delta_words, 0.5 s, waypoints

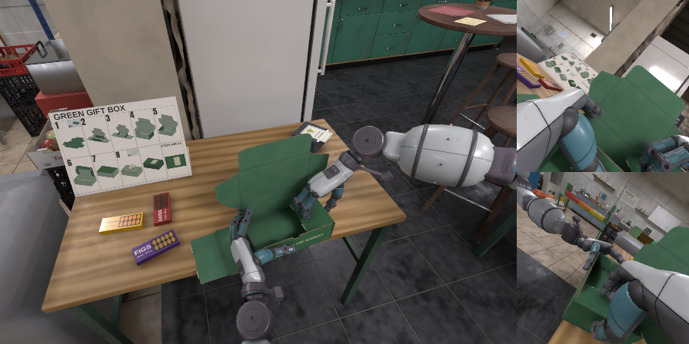R 170 649 523, -11 99 -4, -94 -12 -32, 55, tips 22 20 153, 29 96 155, 6 95 154. L 10 649 463, 50 12 86, 81 27 -51, 119, tips 17 38 139, 30 -125 155, 6 -130 156. Base. Camera 1505, -1 68 73, 100 1 0

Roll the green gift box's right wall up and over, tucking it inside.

R left 3 down 26 away 4 tipaway 2 ccw 1 tipright 6 close 1t500500500i501500500m500501501 L left 1 down 5 tipnear 1 tipright 1t500501499i500495498m497502500 B500500500
